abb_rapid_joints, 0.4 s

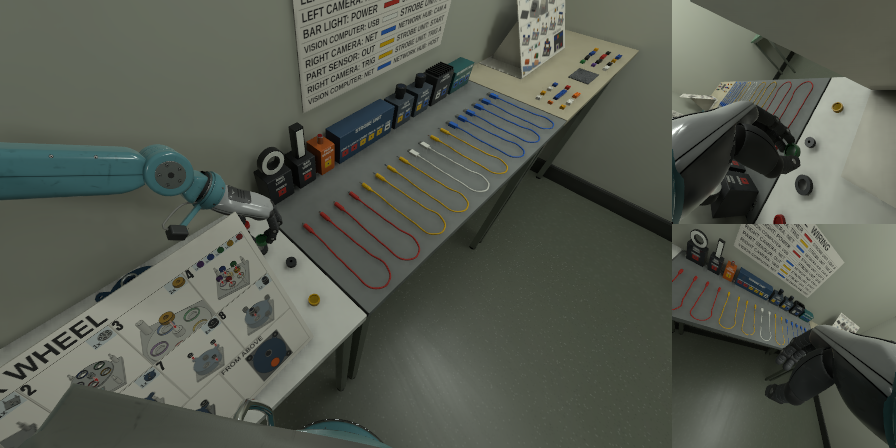R joints 41 58 3 98 72 -97 -11, 472 -439 343, 0 0 -100, 92 39 0, 35, tips 15 22 125, 24 71 126, 7 72 126. L joints 87 59 -111 102 100 -30 -32, 449 229 112, 0 0 -100, -46 89 0, 17, tips 15 -29 124, 24 -62 125, 6 -60 125. Torso joints 369. Base. Head 10 52. Camera 122 13 618, 60 11 -79, 18 -98 0
T_ROB_R: MoveAbsJ [41.0,57.6,3.0,98.4,72.0,-96.9,-11.0], vmax, fine, tool0;
T_ROB_R: g_MoveTo 34.7;
T_ROB_R: Set_thumb [15.1,21.7,124.8];
T_ROB_R: Set_index [23.5,71.1,125.8];
T_ROB_R: Set_middle [6.5,71.6,125.6];
T_ROB_L: MoveAbsJ [86.9,59.5,-111.1,102.1,100.3,-29.8,-32.0], vmax, fine, tool0;
T_ROB_L: g_MoveTo 16.8;
T_ROB_L: Set_thumb [15.4,-29.1,124.4];
T_ROB_L: Set_index [24.2,-61.8,125.5];
T_ROB_L: Set_middle [5.8,-60.1,125.4];
Set_torso [369.3];
Set_base [0.0,0.0,0.0];
Set_head [10.3,52.1];

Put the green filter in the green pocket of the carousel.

T_ROB_R: MoveAbsJ [41.2,57.6,2.9,98.6,71.9,-97.0,-10.7], vmax, fine, tool0;
T_ROB_R: Set_thumb [14.9,21.8,124.8];
T_ROB_R: Set_middle [6.6,72.4,125.4];
T_ROB_L: MoveAbsJ [86.8,59.6,-111.0,102.0,100.6,-29.7,-32.4], vmax, fine, tool0;
T_ROB_L: g_MoveTo 1.9;
T_ROB_L: Set_thumb [17.0,-44.1,120.4];
T_ROB_L: Set_index [22.8,-54.6,123.4];
T_ROB_L: Set_middle [5.6,-52.8,122.5];
Set_base [-2.1,5.3,2.1];
